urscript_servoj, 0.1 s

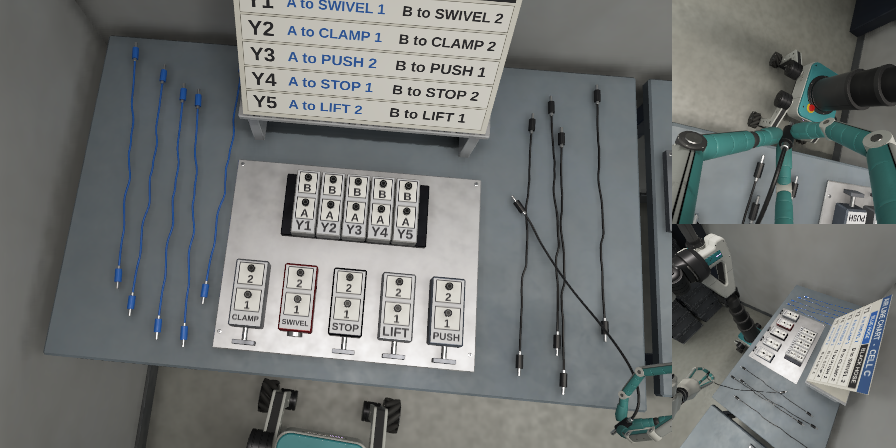R joints 68 90 -69 111 117 -104 -60, 303 -454 143, -43 32 -84, 16 95 28, 7, tips 0 -7 198, 12 7 198, -7 4 199. Torso joints 372. Base. Camera 304 -14 1083, 24 4 -97, 16 -99 -1
servoj([1.1848, 1.5622, -1.1995, 1.9399, 2.0387, -1.8236, -1.0480])
rq_move(245)
set_thumb([0.000, -0.007, 0.198])
set_index([0.012, 0.007, 0.198])
set_middle([-0.007, 0.004, 0.199])
set_torso([0.372])
set_base([0.000, 0.000, 0.0000])

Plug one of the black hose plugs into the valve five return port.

servoj([1.1967, 1.5282, -1.1851, 1.9527, 2.0293, -1.8190, -0.9990])
rq_move(255)
set_thumb([0.000, 0.001, 0.195])
set_index([0.000, 0.000, 0.194])
set_middle([0.007, -0.003, 0.193])
